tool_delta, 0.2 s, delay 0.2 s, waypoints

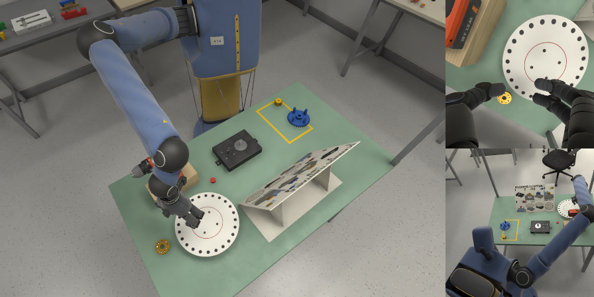R -174 871 293, 2 100 0, 92 -2 -40, 50, tips 0 -37 162, 15 35 162, -15 35 162. Base. Camera 1853, -3 83 55, 100 3 0

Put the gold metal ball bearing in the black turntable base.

R424461548500499511501t500500499i500501500m500501500 B500500500
